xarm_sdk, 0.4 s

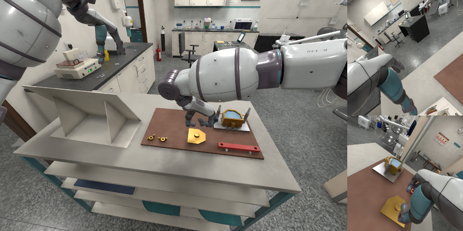R 682 35 82, 1 -5 -100, 21 -98 5, 24, tips 24 27 133, 25 89 135, 9 54 93. L 736 460 348, 0 0 -100, -100 0 0, 119, tips 21 14 152, 30 -130 154, 6 -130 154. Camera 223 25 507, 75 22 -63, 29 -96 0
right.set_servo_cartesian([682.5, 35.3, 82.2, 177.0, -0.2, 12.0])
right.set_gripper_position(173)
right.move_thumb(23.9, 27.3, 133.4)
right.move_index(24.8, 89.4, 135.3)
right.move_middle(8.6, 54.4, 92.9)
left.set_servo_cartesian([735.9, 460.1, 348.4, -180.0, 0.0, -90.0])
left.set_gripper_position(850)
left.move_thumb(21.4, 13.5, 151.9)
left.move_index(29.9, -129.6, 153.6)
left.move_middle(5.8, -130.1, 154.5)

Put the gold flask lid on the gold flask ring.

right.set_servo_cartesian([675.3, 42.4, 38.6, 176.5, 0.2, 7.0])
right.set_gripper_position(138)
right.move_thumb(24.9, 31.2, 132.3)
right.move_index(25.9, 84.4, 133.9)
right.move_middle(8.6, 54.4, 90.9)
left.set_servo_cartesian([736.3, 459.5, 348.0, -180.0, 0.0, -90.0])
